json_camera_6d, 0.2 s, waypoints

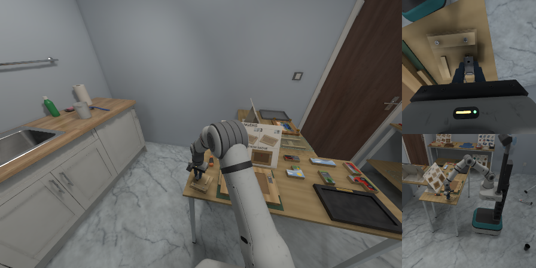R -18 266 856, 0 83 55, -90 -24 37, 21. Base. Camera 1531, 0 -83 -55
{"arm": {"position": [-0.018, 0.266, 0.856], "rotation": [-0.441, 0.497, -0.747, -0.898, -0.242, 0.368], "gripper": 0.021}, "base": [0.000, 0.000, 0.000]}

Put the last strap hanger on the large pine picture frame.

{"arm": {"position": [-0.014, 0.249, 0.846], "rotation": [-0.441, 0.496, -0.748, -0.898, -0.242, 0.369], "gripper": 0.015}, "base": [0.000, 0.000, 0.000]}
